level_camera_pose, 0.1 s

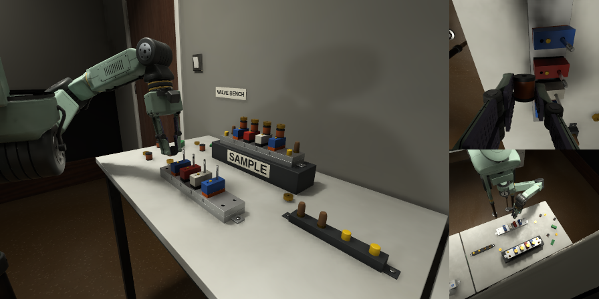R -143 188 582, 16 97 -18, 81 -2 59, 24. Base. Camera 1175, 0 32 95, 100 -1 0
R464547396516597482581498559024 B500500500

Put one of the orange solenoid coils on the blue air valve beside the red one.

R466543403530580448588499548013
